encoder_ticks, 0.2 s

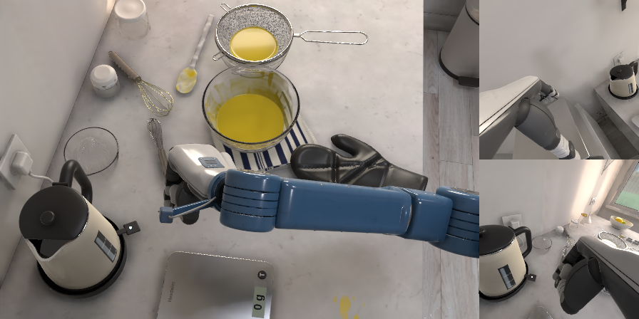R joints 35 31 -17 96 5 -93 82, 864 -443 164, 35 15 -92, 42 -91 1, 0, tips 30 63 114, 24 68 177, 9 62 105, -14 57 94, -32 55 85. L joints 76 -3 -27 79 16 -115 30, 855 -11 506, 0 0 -100, -100 0 0, 136, tips 21 15 175, 30 -148 177, 6 -149 178, -18 -150 173, -40 -147 146. Torso joints 510. Camera 673 -69 1052, 8 -48 -87, -99 -17 0
2443,2401,1859,3145,2105,986,2983,0,30,63,114,24,68,177,9,62,105,-14,57,94,-32,55,85,2908,2010,1739,2952,2225,741,2394,136,21,15,175,30,-148,177,6,-149,178,-18,-150,173,-40,-147,146,510

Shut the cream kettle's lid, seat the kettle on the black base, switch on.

2431,2431,1877,3219,2138,925,2980,0,30,62,114,24,69,177,9,62,105,-15,57,94,-32,55,85,2908,2010,1739,2952,2224,741,2394,136,21,15,175,30,-148,177,6,-149,178,-18,-150,173,-40,-147,146,509
